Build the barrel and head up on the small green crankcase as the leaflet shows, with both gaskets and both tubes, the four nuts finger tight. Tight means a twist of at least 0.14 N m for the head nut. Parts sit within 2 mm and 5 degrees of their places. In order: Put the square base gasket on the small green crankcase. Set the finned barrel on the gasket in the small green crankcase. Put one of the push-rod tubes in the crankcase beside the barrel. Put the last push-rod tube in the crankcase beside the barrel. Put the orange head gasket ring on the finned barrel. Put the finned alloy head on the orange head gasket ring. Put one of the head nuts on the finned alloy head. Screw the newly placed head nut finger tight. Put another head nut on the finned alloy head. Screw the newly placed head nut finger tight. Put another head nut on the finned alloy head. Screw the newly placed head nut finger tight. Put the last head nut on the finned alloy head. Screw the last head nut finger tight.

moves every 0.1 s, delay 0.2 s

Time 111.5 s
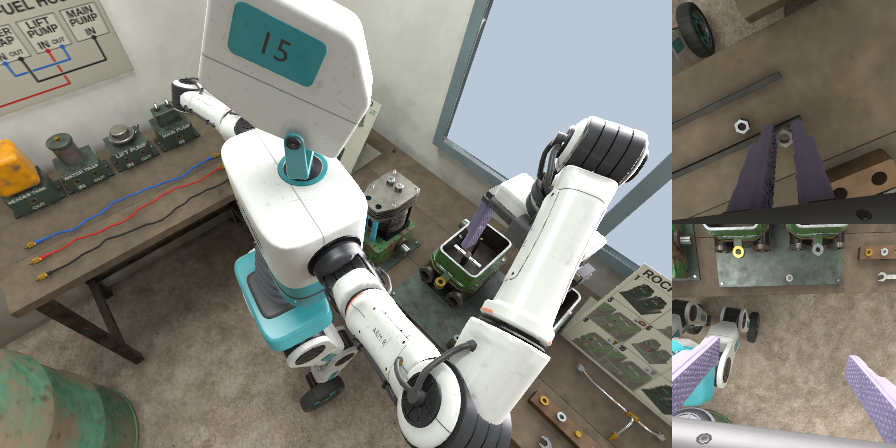C554 R571631318500600500549500413128e533598264 L466743499500600501457500590016e396654478

L532466476500484501500
L534469475500484501500
L535470475499485500500
L535471474499485500500
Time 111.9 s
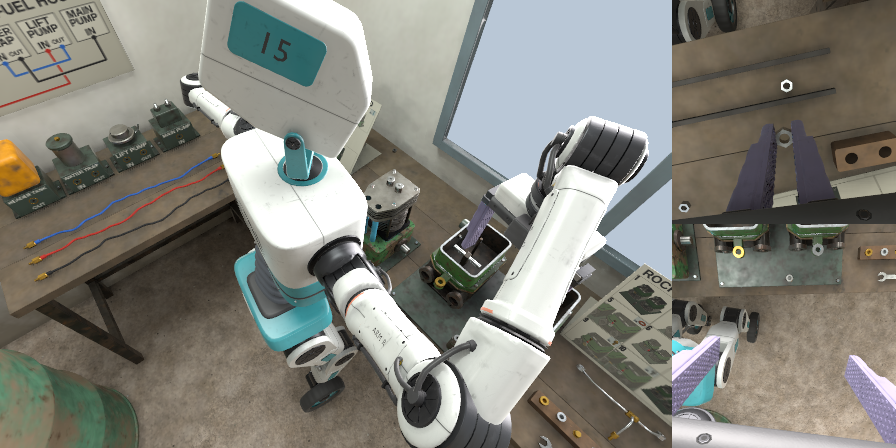C554 R571631318500600500549500413128e533599264 L482726487500600501435499576016e405653486

L535472474499484500500
L536473474499484500500
L537473473500485499500
L537473473500485499500e550476516
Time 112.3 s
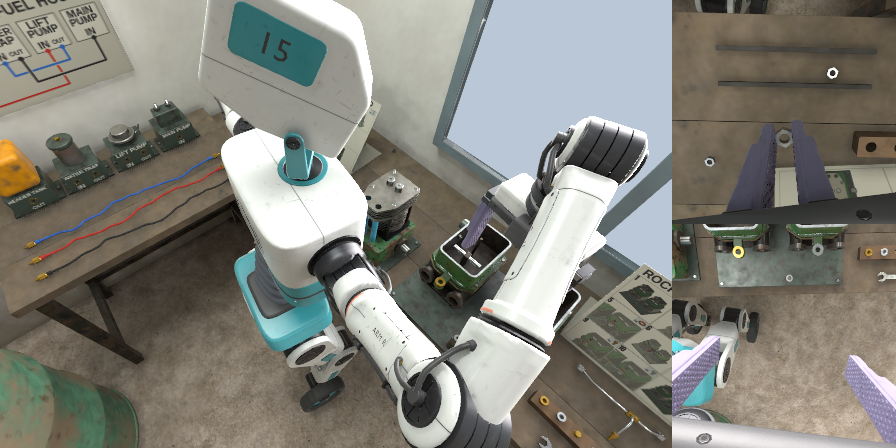C554 R571631318500600500549500413128e533599264 L495715477499600500421499561016e423647497

L537474473499484500500
L537475474499484500500
L537475473499484499500
L537475473500484499500
